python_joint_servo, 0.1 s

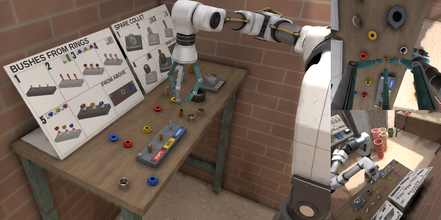R joints 87 45 -71 130 93 -101 -85, 477 -109 70, 0 4 -100, -98 19 1, 27, tips 0 -20 199, 17 10 200, -18 10 199. Torso joints 284. Base. Camera 16 610 573, 50 -68 -54, -80 -60 0
arm.servo_j([1.510, 0.779, -1.244, 2.261, 1.626, -1.771, -1.479])
arm.gripper.move(0.027)
arm.move_thumb(0.000, -0.020, 0.199)
arm.move_index(0.017, 0.010, 0.200)
arm.move_middle(-0.018, 0.010, 0.199)
torso.move(0.284)
base.move(0.000, 0.000, 0.000)

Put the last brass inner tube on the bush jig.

arm.servo_j([1.499, 0.761, -1.276, 2.258, 1.595, -1.783, -1.415])
arm.move_index(0.018, 0.010, 0.200)
arm.move_middle(-0.018, 0.010, 0.200)
